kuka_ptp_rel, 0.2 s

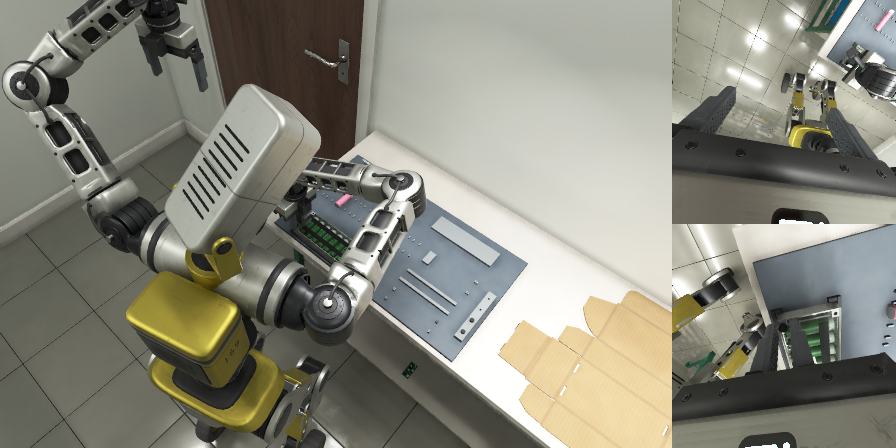R joints 96 8 -105 99 -86 75 16, 366 32 54, 0 0 -100, 96 -27 0, 16. L joints 163 44 -126 85 -44 115 -145, 344 283 448, 0 0 -100, 0 -100 0, 110. Torso joints 377. Base. Camera -281 -384 1076, 54 25 -80, 44 -90 2

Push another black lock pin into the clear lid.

R: PTP_REL {A1 0.17, A2 0.08, A3 0.19, A4 -0.03, A5 0.22, A6 0.19, A7 -0.14}
